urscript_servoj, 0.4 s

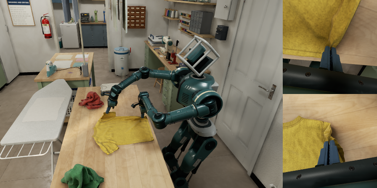R joints 94 21 -108 62 84 -63 44, 664 -163 963, 37 -4 -93, 1 -100 5, 2. L joints 70 -2 -82 85 70 -87 85, 387 -129 917, 0 -16 -99, 1 -99 16, 3. Torso joints 428. Base. Camera 639 1154 1790, -16 -88 -46, -99 17 2
servoj([1.6414, 0.3717, -1.8830, 1.0842, 1.4601, -1.0917, 0.7672]) # right
rq_move(250) # right
servoj([1.2167, -0.0312, -1.4389, 1.4907, 1.2220, -1.5193, 1.4887]) # left
rq_move(248) # left
set_torso([0.428])
set_base([0.000, 0.000, 0.0000])

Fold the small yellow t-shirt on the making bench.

servoj([1.6917, 0.2561, -1.9356, 1.1102, 1.3737, -1.1197, 0.9159]) # right
servoj([1.1821, 0.0871, -1.4021, 1.6184, 1.2172, -1.4424, 1.4802]) # left
rq_move(245) # left
set_torso([0.426])
